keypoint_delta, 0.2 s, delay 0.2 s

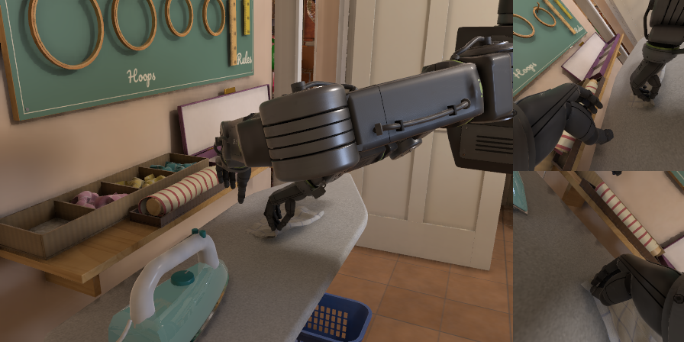R 52 452 980, -10 100 2, -95 -10 28, 0, tips 15 38 102, 18 50 106, 3 50 105, -10 45 102, -24 46 92. L -38 323 879, -5 97 26, 17 26 -95, 39, tips 13 -13 105, 18 -65 105, 3 -65 105, -11 -66 102, -23 -68 92. Base. Camera 1366, 0 30 95, 100 0 0

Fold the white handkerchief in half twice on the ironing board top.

R510472527480496472480494470t500513494i498489495m500496498r500499500l500499500 L500500500499499505501501496t500500500i500501500m500500500r500500500l500500500
